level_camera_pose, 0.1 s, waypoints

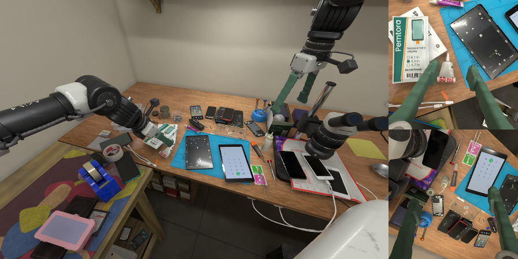R 329 280 444, 0 100 0, -89 0 -46, 124. L -128 468 458, 35 86 37, 73 -1 -68, 52. Camera 1328, 0 67 74, 100 0 0
R582570361500600500411500454124 L468617365535586537573499432052

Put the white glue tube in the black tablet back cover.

L467623368533583544580500440052
